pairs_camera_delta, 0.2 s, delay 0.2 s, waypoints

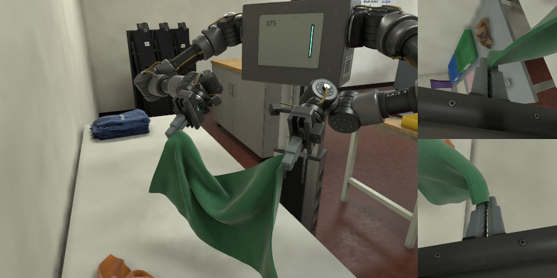R -104 -14 809, -49 73 -47, -31 -65 -69, 4. L 170 51 629, -48 74 -47, 30 65 70, 3. Base. Camera 1446, -2 -93 -36

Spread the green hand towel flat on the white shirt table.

R: position x=+0 y=+0 z=+1 rotation rx=+0.4 ry=-0.2 rz=-0.3 grip=-4 | L: position x=+0 y=-1 z=+0 rotation rx=+0.5 ry=-0.2 rz=-0.1 grip=-1 | base forward=+0 left=+0 turn_left=+0.0
